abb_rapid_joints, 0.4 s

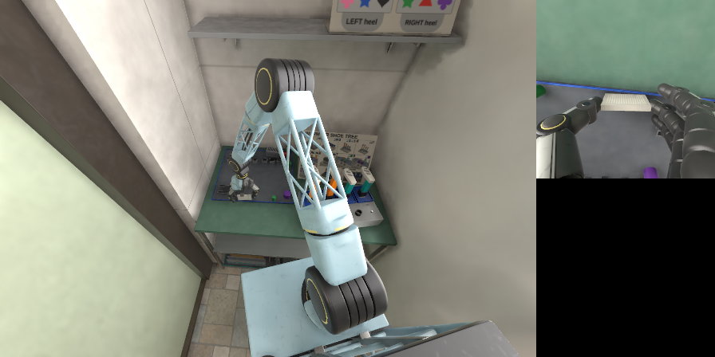R joints -5 50 14 110 -27 23 -38, 651 179 50, 1 2 -100, 21 98 2, 75, tips 0 -49 175, 30 61 178, 0 49 179, -30 60 178. Torso joints 606. Base. Camera 15 186 952, 62 -14 -77, -22 -98 0
MoveAbsJ [-4.9,50.1,14.4,109.6,-27.3,22.6,-38.2], vmax, fine, tool0;
g_MoveTo 74.7;
Set_thumb [0.0,-49.4,174.9];
Set_index [30.3,60.6,178.5];
Set_middle [0.0,48.6,178.8];
Set_ring [-30.3,60.3,178.3];
Set_torso [605.5];
Set_base [0.0,0.0,0.0];

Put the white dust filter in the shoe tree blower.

MoveAbsJ [-4.9,49.7,14.6,109.7,-27.2,23.0,-38.2], vmax, fine, tool0;
g_MoveTo 59.7;
Set_thumb [0.0,-40.3,173.8];
Set_index [30.3,61.0,178.5];
Set_middle [0.0,34.4,177.5];
Set_ring [-30.3,60.7,178.3];
Set_base [-0.1,0.0,0.0];
